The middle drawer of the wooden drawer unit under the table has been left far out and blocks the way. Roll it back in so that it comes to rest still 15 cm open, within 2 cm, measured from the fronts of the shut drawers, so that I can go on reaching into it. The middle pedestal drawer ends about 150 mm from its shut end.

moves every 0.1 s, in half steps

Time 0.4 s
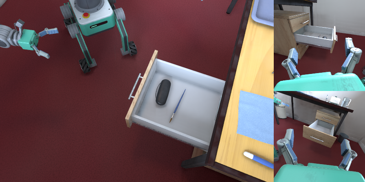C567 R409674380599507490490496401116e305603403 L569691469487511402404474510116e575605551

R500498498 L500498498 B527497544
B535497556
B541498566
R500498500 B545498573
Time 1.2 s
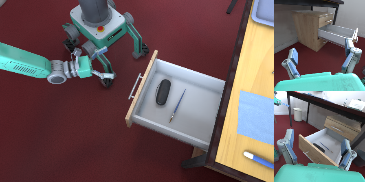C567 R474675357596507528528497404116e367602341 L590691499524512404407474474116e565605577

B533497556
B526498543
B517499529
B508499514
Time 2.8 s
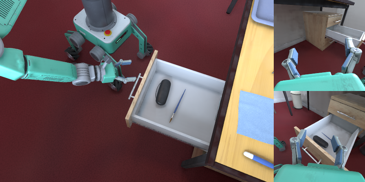C567 R490692355590535525523508403061e393604325 L594691509535511407411474463116e559605585

R479574503499516536460e538504499
R477576503499516536460e555496499
R477578503501518536470
R482578502501518536500
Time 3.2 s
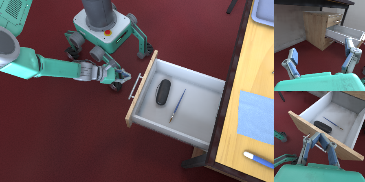C567 R486708356581557515509513401000e404604325 L594691509535511407411474463116e559605585

R484578500499518536500
R486576498499518536500
R488572498500518534500
R492564497500516532500
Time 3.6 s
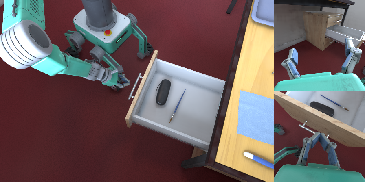C567 R484724356565575506494513401000e425605328 L594691509535512407411474463116e559605585

R496554498500514528500
R498538498501510520500
R498524500500506514500
R498508498499504508500
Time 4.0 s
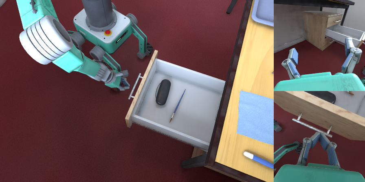C567 R484732355555584502486512402000e438606332 L594691509535511407411474463116e559605585

hold
R498498500
hold
R502498500
R512498498500498498500
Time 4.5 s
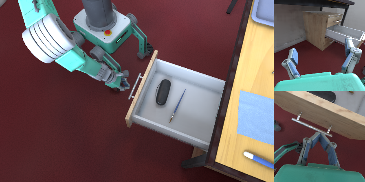C567 R484732355554584502485512402000e440606333 L594691509535511407411474463116e559605585

R527498495e526498514
R535498492500500498500
R539496491498500498500
R538498491
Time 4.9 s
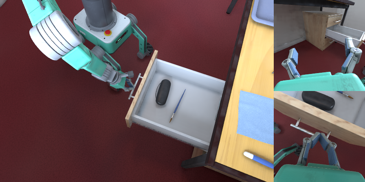C567 R490732354555583502486512402000e444605336 L594691509535511407411474463116e559605585

R536498491500502498500
R536498487e521502513
R536498485498502498500e528500518
R551496478e526506516
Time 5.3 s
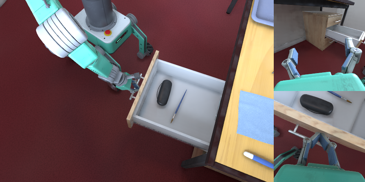C567 R498732352556583501485512402000e449606338 L594691509535512407411474463116e559605585

R562496474499500496500e519508511
R575496467499502494500e517518508
R586496463e523518513
R592494462499502496500e526522516
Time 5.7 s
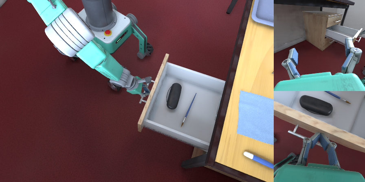C567 R512733346557582501484512402000e452608340 L594691509535511407411474463116e559605585

R594494460499502494500
R592494462499504494500
R590494461497504494500
R588496463
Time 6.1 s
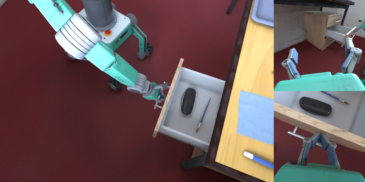C567 R531732338560580499483511402000e456616342 L594691509535511407411474463116e559605585

R585496465497502494500
R577496468
R568496473499502496500
R556496475499502496500
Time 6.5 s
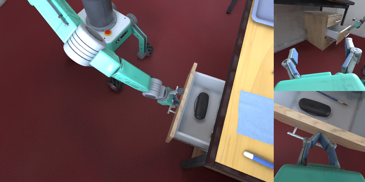C567 R548732332561579497482511402000e457628343 L594691509535512407411474463116e559605585

R549496480499502496500
R539496483
R530496486
R519496490
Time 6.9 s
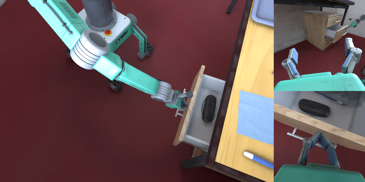C567 R557732328562578497482510402000e458637346 L594691509535511407411474463116e559605585

R513496494
hold
hold
hold
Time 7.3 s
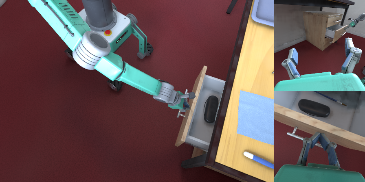C567 R558732327562578496482510402000e458639347 L594691509535511407411474463116e559605585

R483496508
R466492516500500500540
R440486526500498502540
R421480534502498502540
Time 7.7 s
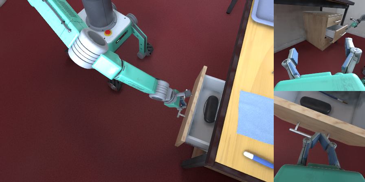C567 R552731330562578496482510402002e457631344 L594691509535511407411474463116e559605585

R411470537501498504540
R412464537501498504540e500402500
R423460532501498504540e490416499
R434462528501498504540
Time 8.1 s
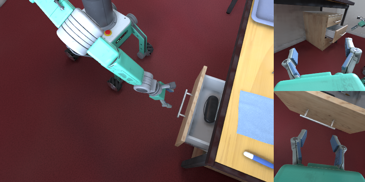C567 R535725337561579497483510402081e457610343 L594691509535511407411474463116e559605585

R455468520501498504536
R472478514
R485488506
R494494503
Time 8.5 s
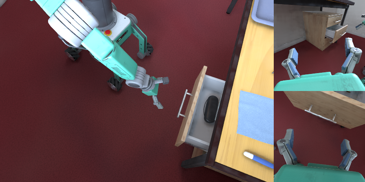C567 R528720340559580498483510402116e455602344 L594691509535511407411474463116e559605585

hold
hold
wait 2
R500496500
R500494502
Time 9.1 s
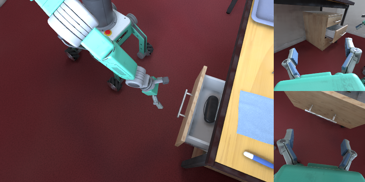C567 R528720340559581498483510402116e455602344 L594691509535511407411474463116e559605585

hold
hold
hold
hold
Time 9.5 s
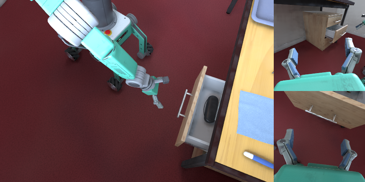C567 R528720340559580498483510402116e456601344 L594691509535511407411474463116e559605585

hold
hold
hold
hold
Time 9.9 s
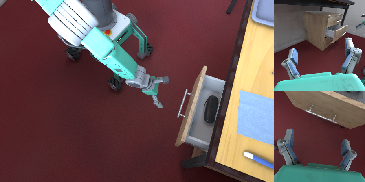C567 R528720340559581498483510402116e456601344 L594691509535511407411474463116e559605585

hold
hold
hold
hold
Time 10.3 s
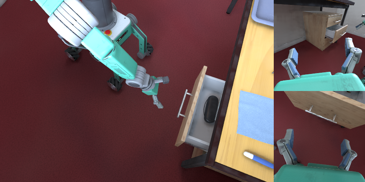C567 R528720340559581498483510402116e456601344 L594691509535511407411474463116e559605585

done
